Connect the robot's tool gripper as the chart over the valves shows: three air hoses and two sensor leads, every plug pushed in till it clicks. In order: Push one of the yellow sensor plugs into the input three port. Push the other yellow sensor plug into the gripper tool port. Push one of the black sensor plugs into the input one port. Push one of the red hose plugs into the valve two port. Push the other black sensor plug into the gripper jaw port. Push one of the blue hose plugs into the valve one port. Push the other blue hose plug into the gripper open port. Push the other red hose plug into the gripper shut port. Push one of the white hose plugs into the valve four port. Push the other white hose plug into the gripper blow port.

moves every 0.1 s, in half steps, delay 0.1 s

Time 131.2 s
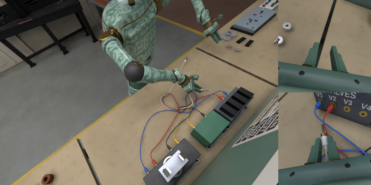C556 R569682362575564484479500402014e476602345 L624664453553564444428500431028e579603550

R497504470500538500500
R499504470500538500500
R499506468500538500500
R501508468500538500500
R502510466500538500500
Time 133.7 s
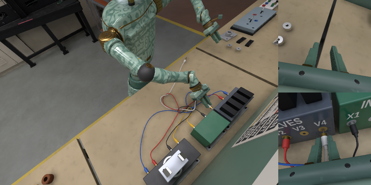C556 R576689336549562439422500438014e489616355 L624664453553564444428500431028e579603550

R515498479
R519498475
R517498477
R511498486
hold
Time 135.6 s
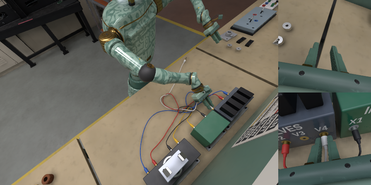C556 R578689334549562439422500437014e490617356 L624664453553564444428500431028e579603550

hold
hold
R500498500
R500496502
R491484516500492500500e491478488
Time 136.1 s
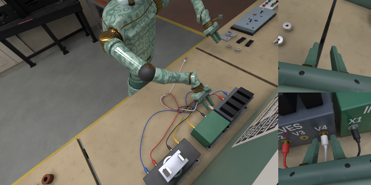C556 R578689334549562439422500437028e489617356 L624664453553564444428500431028e579603550

R481470531500484500500
R474464545500476500500
R473464557500470500500
R477470567500466500500
R483480573500464500500
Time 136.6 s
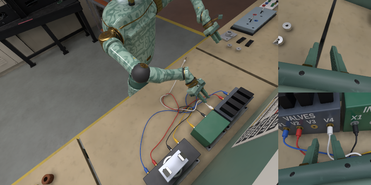C556 R572681346560562450436500423028e483609349 L624664453553564444427500431028e579603550

R486490575500462500500
R488496578500462500500
R490500578500462502500
R490500580500462502500
R490500580500462500500
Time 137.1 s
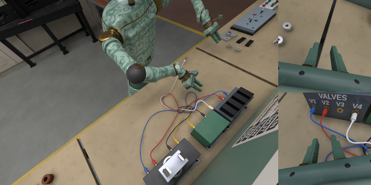C556 R569679366573563473466500406028e478606346 L624664453553564444427500431028e579603550

R490498578500462500500e502490500
R490498578500462500500e506488502
R488500580500462500500
R488500580500462500500
R488500578500462500500
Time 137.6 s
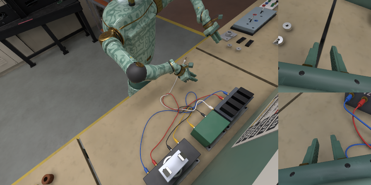C556 R566679388578563500501500400028e478604346 L624664453553564444427500431028e579603550

R486500577500462502500
R486498577500462502500
R486498577502462500500
R486500577502462500500
R484500579500462500500
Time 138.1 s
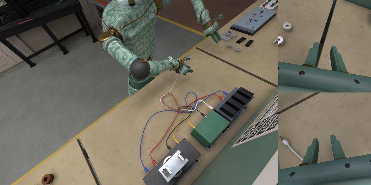C556 R563679409572563528536500407028e483602349 L624664453553564444428500431028e579603550

R484498577500462500500
R486500575500462500500
R489504572500462500500
R489510568500464500500
R491516562500464502500
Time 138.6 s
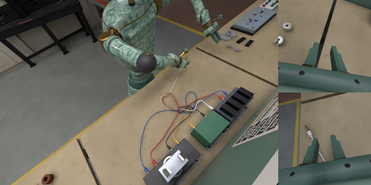C556 R560679427560563549564500423028e491600355 L624664453553564444428500431028e579603550

R494520550500466502500
R498520538500472500500
R501520526500478500500
R501518516500484500500
R500510508
